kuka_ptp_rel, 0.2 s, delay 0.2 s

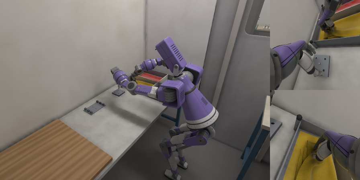R joints 131 25 -113 74 72 -62 75, 676 -138 841, -10 3 -99, 95 -31 -10, 2, tips 16 34 121, 17 60 122, 7 44 71, -10 41 63. L joints 113 11 -53 41 73 -77 -31, 700 67 904, -6 8 -99, -58 81 10, 70, tips 15 -4 125, 21 -89 125, 4 -89 125, -13 -90 122. Torso joints 328. Base. Camera -335 1154 1760, 52 -68 -52, -80 -60 -2

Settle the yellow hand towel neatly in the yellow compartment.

R: PTP_REL {A1 0.21, A2 0.15, A3 -0.51, A4 1.75, A5 -2.57, A6 -0.49, A7 2.86}
R: GRIP(24.3)
R: SET_middle({middle_x 0.0, middle_y -0.1, middle_z 1.2})
L: PTP_REL {A1 -0.02, A2 0.03, A3 0.01, A4 0.07, A5 0.00, A6 -0.01, A7 0.03}
L: GRIP(69.9)
